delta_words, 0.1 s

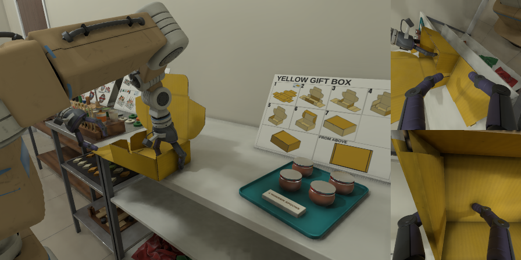R -91 360 705, 10 98 19, -81 -3 59, 64, tips 0 -41 146, 0 40 147. L -357 310 793, 75 60 -27, -64 77 -6, 49, tips 0 33 146, 0 -33 146. Base. Camera 1178, -1 33 94, 100 3 0

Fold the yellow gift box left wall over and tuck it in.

R down 11 near 1 tipnear 1 tipright 1 open 14t500501499i500514502 L left 23 down 16 near 2 tipnear 7 ccw 6 tipleft 1 close 1i500500500 B500500500
